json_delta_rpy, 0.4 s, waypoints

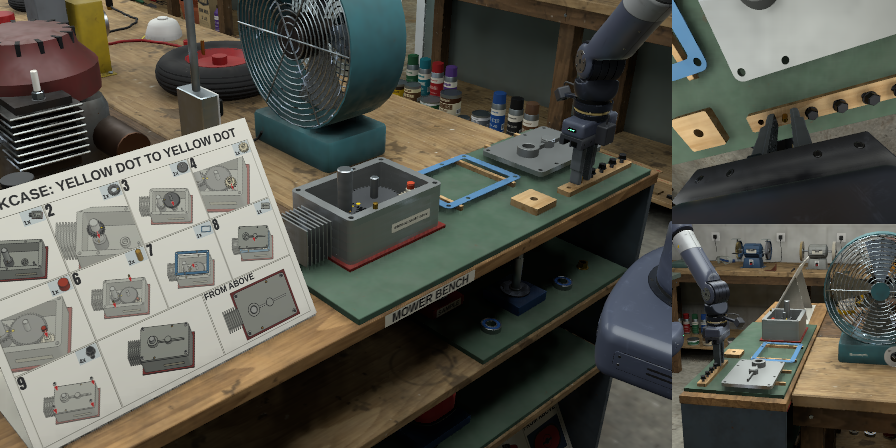R 357 -302 37, 1 0 -100, -22 -97 0, 21. Base. Camera -48 1046 653, 52 -71 -48, -81 -59 0

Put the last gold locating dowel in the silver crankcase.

{"arm": {"position": {"x": -0.1, "y": -0.5, "z": 0.0}, "rotation": {"roll": -0.2, "pitch": -0.2, "yaw": 0.5}, "grip": 0.00}, "base": {"forward": 0.0, "left": 0.1, "turn_left": 0.0}}
